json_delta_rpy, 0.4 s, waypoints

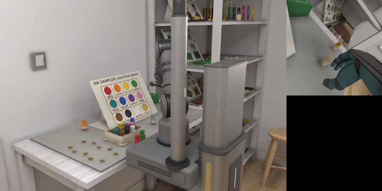R 351 -405 100, -1 1 -100, 0 -100 -1, 34, tips 13 16 104, 18 63 105, 3 63 105. Base. Camera -536 922 559, 62 -75 -25, -77 -63 -2

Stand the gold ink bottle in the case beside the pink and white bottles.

{"arm": {"position": {"x": 12.1, "y": -179.6, "z": -5.3}, "rotation": {"roll": -0.6, "pitch": -0.5, "yaw": 14.6}, "thumb": {"thumb_x": 0.2, "thumb_y": 0.4, "thumb_z": 0.0}, "index": {"index_x": 0.0, "index_y": 0.1, "index_z": 0.0}, "middle": {"middle_x": 0.0, "middle_y": 0.1, "middle_z": 0.0}}, "base": {"forward": 0.1, "left": 0.2, "turn_left": 0.0}}
